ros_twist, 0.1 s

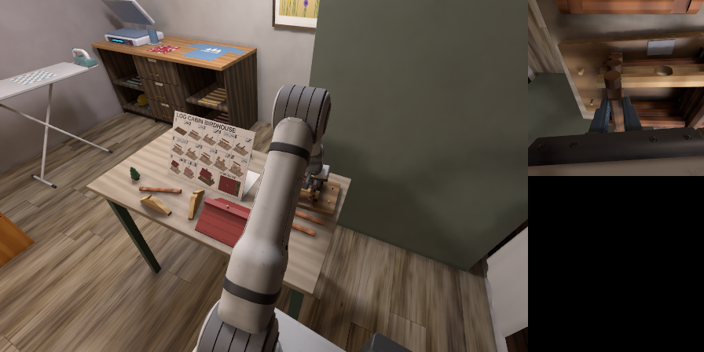R 153 -649 102, -4 -39 -92, 98 15 -11, 19. Base. Head -59 42. Camera -34 78 793, 38 -64 -67, -86 -51 0

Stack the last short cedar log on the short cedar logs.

twist: {linear: {x: -0.008, y: 0.005, z: -0.018}, angular: {x: 0.00, y: 0.00, z: 0.00}}
gripper: {position: 0.010}
cmd_vel: {linear: {x: 0.000, y: 0.000}, angular: {z: 0.00}}
head: {pan: 0.00, tilt: 0.00}
